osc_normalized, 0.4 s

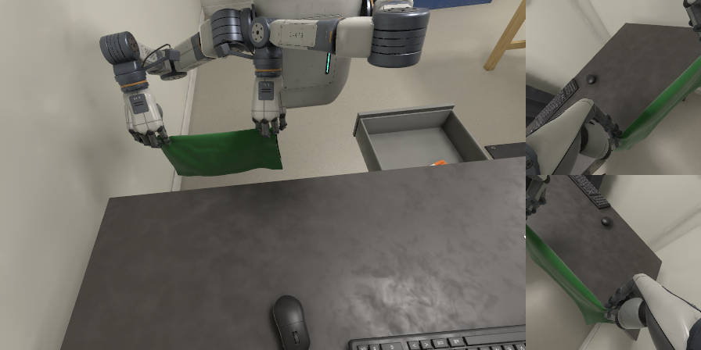R 204 -384 299, -17 -4 -98, 96 20 -18, 0, tips 15 39 125, 21 53 126, 1 51 125, -12 47 122, -28 49 110. L 206 -125 298, -16 3 -99, -97 17 17, 0, tips 12 -35 124, 22 -48 125, 7 -52 126, -12 -47 122, -28 -49 109. Camera 736 -127 790, -62 -2 -79, 7 99 -8

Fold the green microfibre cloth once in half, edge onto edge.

[0.000, 0.000, -0.031, 0.000, 0.000, 0.000, 1.00, 0.000, 0.000, 0.000, 0.000, 0.000, 0.000, 0.000, 0.000, 0.000, 0.000, 0.000, 0.000, 0.000, 0.000, 0.000, -0.001, 0.000, -0.031, 0.000, 0.000, 0.000, 1.00, 0.000, 0.000, 0.000, 0.000, 0.000, 0.000, 0.000, 0.000, 0.000, 0.000, 0.000, 0.000, 0.000, 0.000, 0.000]
